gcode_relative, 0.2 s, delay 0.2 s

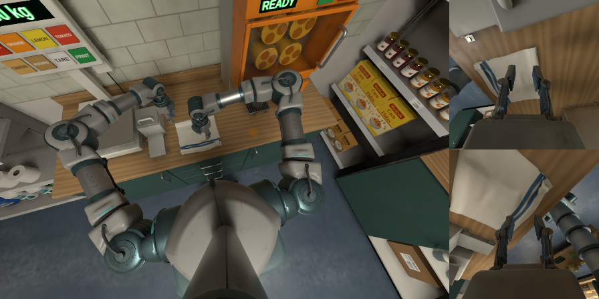R 419 -9 116, 0 0 -100, -79 -62 0, 39. L 562 139 113, -1 0 -100, 95 -30 -1, 33. Base. Head -16 69. Camera 52 -14 807, 34 -10 -93, -27 -96 0

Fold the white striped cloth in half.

T1 G91 G1 X1.3 Y19.6 Z-1.8 A0.4 B0.0 C-7.0 S38.8
T2 G91 G1 X11.8 Y1.0 Z-1.7 A0.0 B-0.1 C6.4 S33.1
